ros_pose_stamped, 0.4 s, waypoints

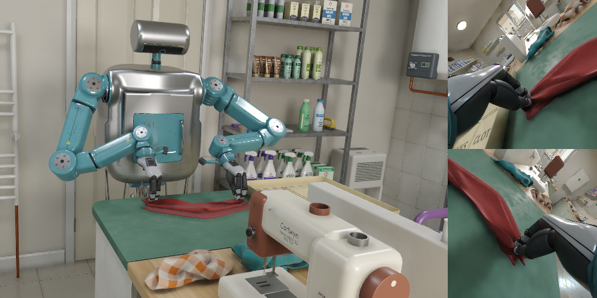R 349 -83 893, 7 -1 -100, 100 -4 7, 0, tips 15 39 125, 22 50 126, 6 49 125. L 407 217 892, 34 5 -94, -93 -16 -34, 0, tips 15 -37 125, 21 -49 125, 7 -48 125. Base. Camera 1821 -576 1417, -87 44 -21, 44 90 7
right_pose: {position: {x: 0.3490, y: -0.0829, z: 0.8930}, orientation: {x: 0.722, y: 0.691, z: 0.021, w: 0.026}}
right_gripper: {position: 0.0000}
right_thumb: {thumb_x: 0.0150, thumb_y: 0.0390, thumb_z: 0.1249}
right_index: {index_x: 0.0215, index_y: 0.0501, index_z: 0.1256}
right_middle: {middle_x: 0.0055, middle_y: 0.0486, middle_z: 0.1252}
left_pose: {position: {x: 0.4072, y: 0.2165, z: 0.8921}, orientation: {x: -0.753, y: 0.635, z: -0.113, w: 0.131}}
left_gripper: {position: 0.0000}
left_thumb: {thumb_x: 0.0149, thumb_y: -0.0372, thumb_z: 0.1251}
left_index: {index_x: 0.0213, index_y: -0.0486, index_z: 0.1251}
left_middle: {middle_x: 0.0065, middle_y: -0.0484, middle_z: 0.1248}
base: {forward: 0.0000, left: 0.0000, turn_left: 0.000}

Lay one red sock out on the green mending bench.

right_pose: {position: {x: 0.3524, y: -0.0822, z: 0.8877}, orientation: {x: 0.722, y: 0.691, z: 0.021, w: 0.026}}
right_thumb: {thumb_x: 0.0188, thumb_y: 0.0739, thumb_z: 0.1073}
right_index: {index_x: 0.0183, index_y: 0.0274, index_z: 0.1137}
right_middle: {middle_x: 0.0049, middle_y: 0.0375, middle_z: 0.1187}
left_pose: {position: {x: 0.4102, y: 0.2155, z: 0.8871}, orientation: {x: -0.753, y: 0.635, z: -0.114, w: 0.131}}
left_thumb: {thumb_x: 0.0198, thumb_y: -0.0717, thumb_z: 0.1082}
left_index: {index_x: 0.0187, index_y: -0.0275, index_z: 0.1142}
left_middle: {middle_x: 0.0052, middle_y: -0.0388, middle_z: 0.1193}
base: {forward: -0.0001, left: 0.0002, turn_left: 0.000}
